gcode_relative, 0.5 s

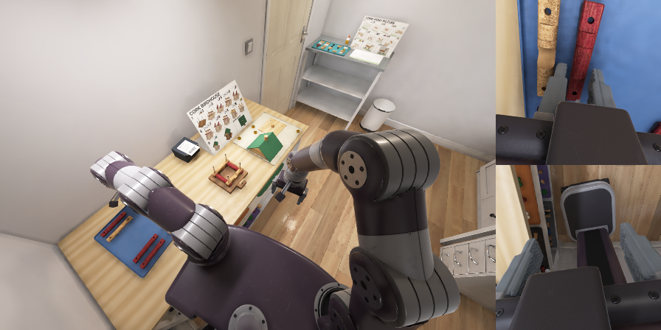R 348 34 251, 0 0 -100, 0 -100 0, 94. L 107 687 49, 0 0 -100, -5 -100 0, 28. Base. Head 26 55. Camera 6 36 889, 52 25 -82, 44 -90 0

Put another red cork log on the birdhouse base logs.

T2 G91 G1 X-4.3 Y-3.6 Z-13.1
